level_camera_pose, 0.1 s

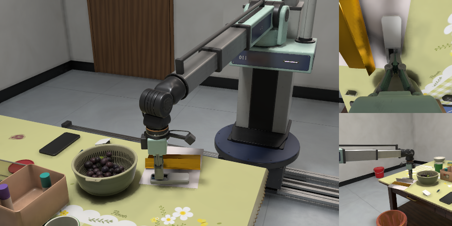R -44 606 889, 0 100 0, -4 0 -100, 0. Camera 637, -1 42 91, 100 2 0
R489651472500600500496500400000

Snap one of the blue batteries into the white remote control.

R489652472
